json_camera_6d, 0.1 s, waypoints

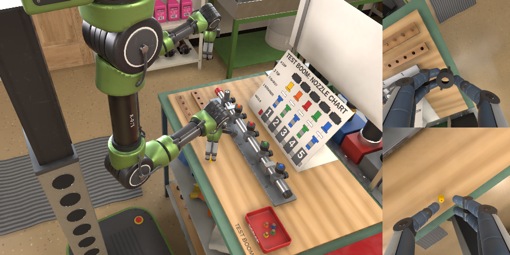R 77 100 1297, -6 81 58, -16 57 -81, 24, tips 0 -21 146, 12 20 147, -12 20 146. L 79 -333 1558, -3 71 71, 19 -69 70, 22, tips 0 20 144, 12 -20 146, -12 -19 146. Base. Camera 1904, 3 -71 -70
{"right": {"position": [0.077, 0.100, 1.297], "rotation": [0.986, 0.136, -0.094, -0.155, 0.566, -0.809], "gripper": 0.024, "thumb": [0.000, -0.021, 0.146], "index": [0.012, 0.020, 0.147], "middle": [-0.012, 0.020, 0.146]}, "left": {"position": [0.079, -0.333, 1.558], "rotation": [-0.981, -0.155, 0.116, 0.192, -0.692, 0.696], "gripper": 0.022, "thumb": [0.000, 0.020, 0.144], "index": [0.012, -0.020, 0.146], "middle": [-0.012, -0.019, 0.146]}, "base": [0.000, 0.000, 0.000]}

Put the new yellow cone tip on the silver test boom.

{"right": {"position": [0.073, 0.096, 1.304], "rotation": [0.986, 0.136, -0.092, -0.154, 0.573, -0.805], "gripper": 0.024, "thumb": [0.000, -0.021, 0.146], "index": [0.012, 0.020, 0.147], "middle": [-0.012, 0.020, 0.146]}, "left": {"position": [0.079, -0.333, 1.558], "rotation": [-0.982, -0.152, 0.111, 0.186, -0.691, 0.699], "gripper": 0.007, "thumb": [0.000, -0.004, 0.133], "index": [0.012, 0.001, 0.138], "middle": [-0.012, 0.003, 0.137]}, "base": [0.000, 0.000, 0.000]}
